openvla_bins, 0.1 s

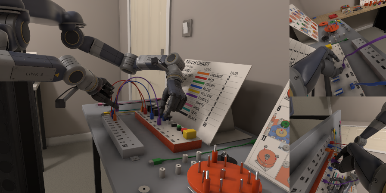R -111 32 808, 72 57 41, -36 -20 91, 3, tips 16 33 124, 17 57 126, 7 45 63, -10 43 56, -22 42 51. L 71 63 817, -40 91 2, -35 -18 92, 11, tips 15 -28 124, 15 -65 125, 7 -42 69, -10 -42 61, -21 -39 55. Base. Camera 316, 0 -98 -22

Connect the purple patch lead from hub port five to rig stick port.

129 130 128 128 128 128 0 128 128 128 128 128 128 128 128 128 128 128 128 128 128 128 131 119 129 126 126 136 29 128 128 128 128 128 128 128 128 128 128 128 128 128 128 129 128 128 128
